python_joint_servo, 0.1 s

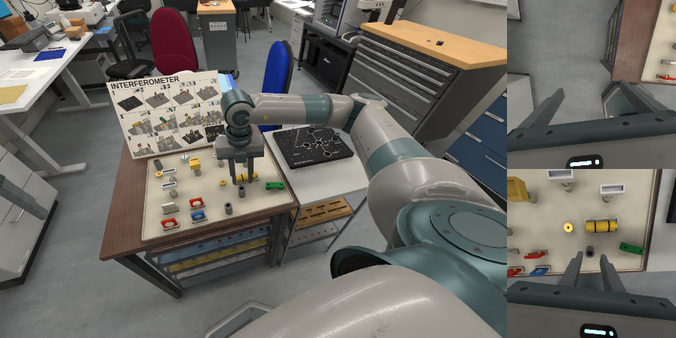R joints 72 46 -73 124 -98 100 -80, 496 -215 834, 0 0 -100, -42 -91 0, 40. L joints 84 55 -70 110 91 -105 54, 562 331 937, 0 0 -100, -1 -100 0, 128. Torso joints 613. Camera 124 -39 1337, 58 -34 -74, -50 -86 0
right.servo_j([1.262, 0.811, -1.277, 2.169, -1.718, 1.745, -1.391])
right.gripper.move(0.040)
left.servo_j([1.466, 0.964, -1.230, 1.913, 1.596, -1.828, 0.935])
left.gripper.move(0.128)
torso.move(0.613)

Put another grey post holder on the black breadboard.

right.servo_j([1.226, 0.802, -1.297, 2.163, -1.766, 1.715, -1.397])
